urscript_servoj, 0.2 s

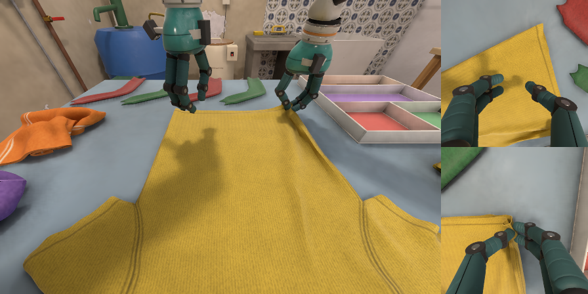R joints 93 45 -99 71 -83 61 -45, 581 -188 36, 12 0 -99, 0 -100 0, 0, tips 0 -8 144, 12 6 145, -12 6 145. L joints 106 34 -106 80 -71 63 33, 511 55 84, 2 0 -100, 89 -45 2, 36, tips 0 27 146, 12 -26 146, -12 -26 146. Torso joints 484. Base. Head 0 41. Camera 192 0 228, 75 0 -66, 0 -100 0
servoj([1.6195, 0.7823, -1.7286, 1.2428, -1.4416, 1.0662, -0.7934]) # right
rq_move(255) # right
set_thumb([0.000, -0.008, 0.144]) # right
set_index([0.012, 0.006, 0.145]) # right
set_middle([-0.012, 0.006, 0.145]) # right
servoj([1.8585, 0.6005, -1.8429, 1.3876, -1.2460, 1.1055, 0.5799]) # left
rq_move(183) # left
set_thumb([0.000, 0.027, 0.146]) # left
set_index([0.012, -0.026, 0.146]) # left
set_middle([-0.012, -0.026, 0.146]) # left
set_torso([0.484])
set_base([0.000, 0.000, 0.0000])
set_head([-0.0011, 0.7192])

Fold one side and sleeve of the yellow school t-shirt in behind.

rq_move(254) # right
set_thumb([0.000, -0.002, 0.142]) # right
set_index([0.012, 0.002, 0.144]) # right
set_middle([-0.012, 0.001, 0.144]) # right
servoj([1.8585, 0.5940, -1.8331, 1.3977, -1.2355, 1.1233, 0.5455]) # left
set_head([-0.0011, 0.7209])
